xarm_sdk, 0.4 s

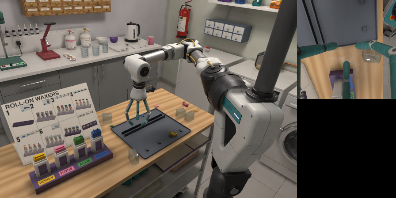R 310 -384 159, 1 -1 -100, 8 100 0, 44, tips 0 -28 199, 24 14 199, -25 14 199. Base. Camera 395 517 811, -13 -86 -49, -99 11 6
arm.set_servo_cartesian([310.0, -383.9, 158.6, -179.7, 0.3, 175.4])
arm.set_gripper_position(214)
arm.move_thumb(0.0, -28.4, 199.3)
arm.move_index(24.5, 14.2, 199.5)
arm.move_middle(-24.6, 14.3, 199.3)
base.move(0.0, 0.0, 0.0)

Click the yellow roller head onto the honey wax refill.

arm.set_servo_cartesian([218.5, -411.0, 138.6, -180.0, 0.1, 157.6])
arm.move_thumb(0.0, -28.6, 199.3)
arm.move_index(24.1, 14.5, 199.5)
arm.move_middle(-25.0, 13.9, 199.4)
